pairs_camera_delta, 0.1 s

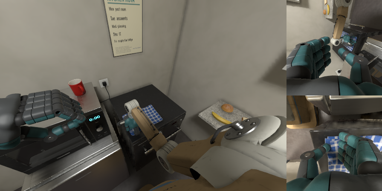R -75 269 784, -2 76 65, -48 -58 66, 27, tips 0 -28 180, 43 25 184, 14 25 184, -14 25 184, -43 25 184. L -237 74 327, 68 7 73, -39 88 27, 26, tips 0 27 180, 43 -24 183, 14 -24 183, -14 -24 183, -43 -24 183. Head -31 39. Camera 735, 0 -77 -63

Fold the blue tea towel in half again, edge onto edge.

R: position x=+1 y=+4 z=+1 grip=-2 thumb thumb_x=+0 thumb_y=+3 thumb_z=-1 index index_x=+0 index_y=-1 index_z=+0 middle middle_x=+0 middle_y=-1 middle_z=+0 ring ring_x=+0 ring_y=-1 ring_z=+0 little little_x=+0 little_y=-1 little_z=+0 | L: position x=+0 y=+0 z=+0 rotation rx=-0.1 ry=-0.1 rz=+0.1 grip=+1 thumb thumb_x=+0 thumb_y=+0 thumb_z=+0 middle middle_x=+0 middle_y=-1 middle_z=+0 ring ring_x=+0 ring_y=+0 ring_z=+0 | head pan=+0.1 tilt=+0.0
